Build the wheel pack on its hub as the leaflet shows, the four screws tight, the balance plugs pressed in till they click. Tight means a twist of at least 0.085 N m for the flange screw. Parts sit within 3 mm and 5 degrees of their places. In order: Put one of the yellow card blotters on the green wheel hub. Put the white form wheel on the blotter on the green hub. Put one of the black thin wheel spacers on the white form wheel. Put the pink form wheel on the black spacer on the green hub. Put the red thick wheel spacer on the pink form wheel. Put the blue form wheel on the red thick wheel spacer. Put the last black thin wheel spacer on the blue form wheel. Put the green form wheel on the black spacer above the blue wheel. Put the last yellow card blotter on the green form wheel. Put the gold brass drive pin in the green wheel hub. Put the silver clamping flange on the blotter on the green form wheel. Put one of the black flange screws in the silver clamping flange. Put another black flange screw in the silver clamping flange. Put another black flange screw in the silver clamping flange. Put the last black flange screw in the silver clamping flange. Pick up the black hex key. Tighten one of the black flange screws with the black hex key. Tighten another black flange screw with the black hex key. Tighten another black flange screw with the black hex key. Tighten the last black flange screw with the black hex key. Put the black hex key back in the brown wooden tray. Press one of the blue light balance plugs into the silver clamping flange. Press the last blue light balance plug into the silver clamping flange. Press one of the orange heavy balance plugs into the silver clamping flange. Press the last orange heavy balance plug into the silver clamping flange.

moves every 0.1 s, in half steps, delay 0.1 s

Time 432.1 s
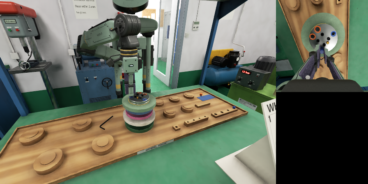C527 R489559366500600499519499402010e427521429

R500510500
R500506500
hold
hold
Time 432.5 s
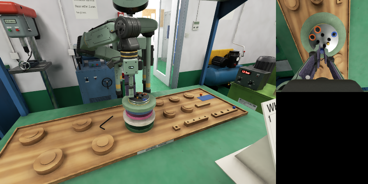C527 R489561366500600499519499402010e426522429

R500500500
hold
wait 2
R500502500500500500514
R500504500500500500509
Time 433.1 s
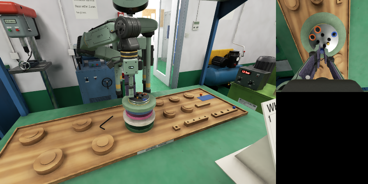C527 R489561366500600499519499402010e426522429

R500496500
R503486500
R513476502
R528474505501500502508
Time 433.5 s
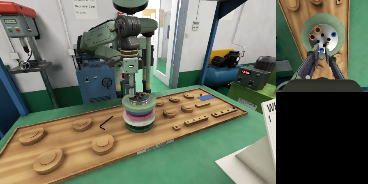C527 R489560366500600499519499402019e427521429

R557480511e534480481
R584490515e543480473
R602504517e552484466
R615514520
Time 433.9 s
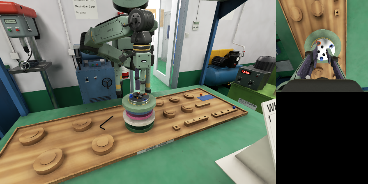C527 R503556369500600500519500402027e433518425

R619526522e564522442
R620532520e569526443
R619534519500500497500e574516452
R616532518e579506460
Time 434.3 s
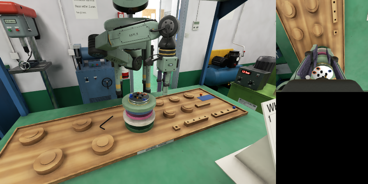C527 R528562373499600500519500402027e447520414

R615530520e588504464
R618530520e592506468
R619532522e596508473
R619532522e599512478
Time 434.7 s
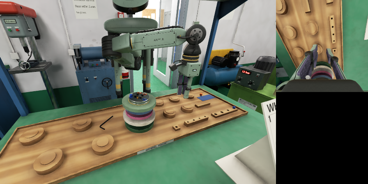C527 R553568377500600500519500402027e466521406

R615530520e599514483
R615530520e601516489
R613530521e602516496
R613530521e605520502
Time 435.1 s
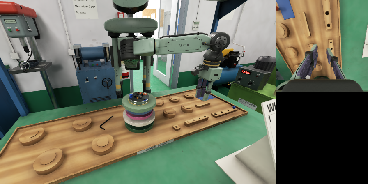C527 R578575382500600500519500402027e488524402

R612530520e606522509
R615532520e612526517
R619530516e619530527
R619530516e621530539
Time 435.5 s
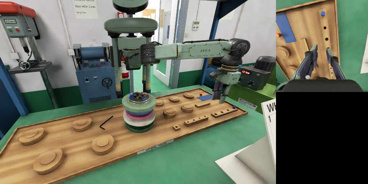C527 R602581386500600501519501402027e512528403

R609530517499500498500e611530546
R592530518e597530548
R562522510e565524536
R538514504e542514524
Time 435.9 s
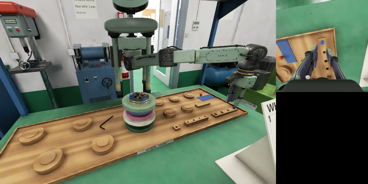C527 R624587390499600501518501402027e536535413

R517504498
hold
hold
hold
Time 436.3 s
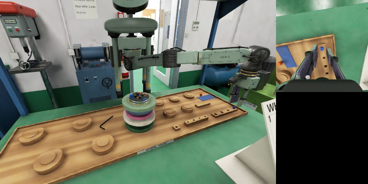C527 R627588390500600500519500402027e542537416

hold
hold
R500510500
R500518500
R499526498
